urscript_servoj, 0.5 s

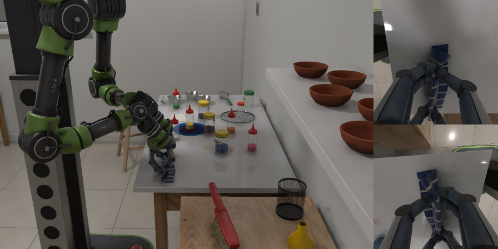R joints -44 -26 123 -30 -64 -135, 320 -65 35, 7 1 -100, -99 -8 -7, 0, tips 0 -6 144, 12 8 146, -12 8 146. L joints -51 -24 122 -37 -73 -121, 311 53 35, 8 1 -100, 99 8 8, 0, tips 0 6 144, 12 -7 145, -12 -7 146. Torso joints 618. Base. Camera 507 -1347 728, -7 93 -37, 100 7 -1
servoj([-0.7714, -0.4562, 2.1548, -0.5195, -1.1122, -2.3569]) # right
rq_move(255) # right
set_thumb([0.000, -0.006, 0.144]) # right
set_index([0.012, 0.008, 0.146]) # right
set_middle([-0.012, 0.008, 0.146]) # right
servoj([-0.8840, -0.4193, 2.1311, -0.6469, -1.2739, -2.1203]) # left
rq_move(255) # left
set_thumb([0.000, 0.006, 0.144]) # left
set_index([0.012, -0.007, 0.145]) # left
set_middle([-0.012, -0.007, 0.146]) # left
set_torso([0.618])
set_base([0.000, 0.000, 0.0000])

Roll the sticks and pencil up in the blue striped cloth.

servoj([-0.6672, -0.3680, 2.1180, -0.3464, -1.2303, -2.5224]) # right
set_thumb([0.000, -0.002, 0.143]) # right
set_index([0.012, 0.004, 0.145]) # right
set_middle([-0.012, 0.003, 0.144]) # right
servoj([-0.7518, -0.3504, 2.1060, -0.4614, -1.3364, -2.2862]) # left
set_thumb([0.000, 0.003, 0.143]) # left
set_index([0.012, -0.004, 0.145]) # left
set_middle([-0.012, -0.003, 0.144]) # left
set_base([0.000, 0.000, 0.0001])
